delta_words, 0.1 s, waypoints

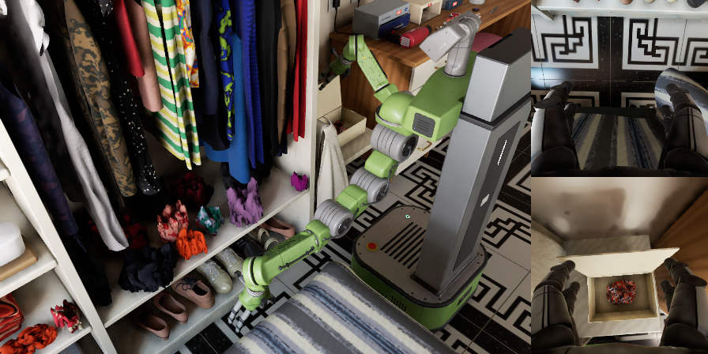R 254 992 1881, -34 83 43, 78 0 62, 126, tips 18 -71 146, 18 71 147, -18 72 147, -18 -71 147. L -100 1247 831, -13 98 14, 75 0 67, 126, tips 18 74 147, 18 -74 147, -18 -74 147, -18 74 147. Camera 1262, -3 64 77, 100 5 0

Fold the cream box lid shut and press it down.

R left 18 up 11 away 21 tipaway 0 close 1t500500501i500500500m500500500r500500500 L left 1r500500500
